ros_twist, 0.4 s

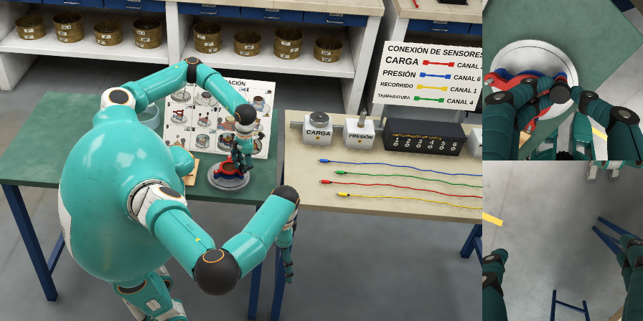R 296 -383 162, 0 0 -100, 0 100 0, 126, tips 0 -75 146, 12 74 147, -12 74 147. L 405 71 85, -1 0 -100, 10 -100 0, 16, tips 0 16 146, 12 -18 147, -12 -16 147. Base. Camera -185 -1083 1260, 34 67 -66, 91 -42 4

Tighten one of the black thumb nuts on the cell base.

right_twist: {linear: {x: 0.000, y: 0.000, z: 0.000}, angular: {x: 0.00, y: 0.00, z: 0.00}}
right_gripper: {position: 0.126}
right_thumb: {thumb_x: 0.000, thumb_y: 0.000, thumb_z: 0.000}
right_index: {index_x: 0.000, index_y: 0.000, index_z: 0.000}
right_middle: {middle_x: 0.000, middle_y: 0.000, middle_z: 0.000}
left_twist: {linear: {x: -0.003, y: 0.001, z: 0.000}, angular: {x: 0.00, y: 0.00, z: -1.67}}
left_gripper: {position: 0.002}
left_thumb: {thumb_x: 0.000, thumb_y: 0.000, thumb_z: 0.000}
left_index: {index_x: 0.000, index_y: 0.000, index_z: 0.000}
left_middle: {middle_x: 0.000, middle_y: 0.000, middle_z: 0.000}
cmd_vel: {linear: {x: 0.000, y: 0.000}, angular: {z: 0.000}}
